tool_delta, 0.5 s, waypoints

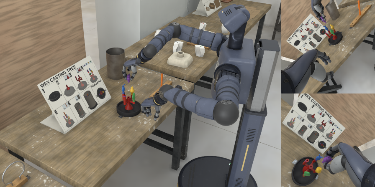R -63 874 1546, -9 100 2, -89 -9 45, 12, tips 15 32 124, 24 60 125, 6 58 125, -10 43 56, -22 42 51. L 61 924 1246, -1 100 0, 66 1 -75, 30, tips 15 -24 124, 24 -69 126, 6 -70 125, -10 -41 66, -21 -39 60. Base. Camera 1887, 0 54 84, 100 0 0

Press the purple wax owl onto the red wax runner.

R553494530499501499488t502520493i499490496m499491496r500499500l501500500 L500500500500500500501t500500500r500500500l500500500 B500500500
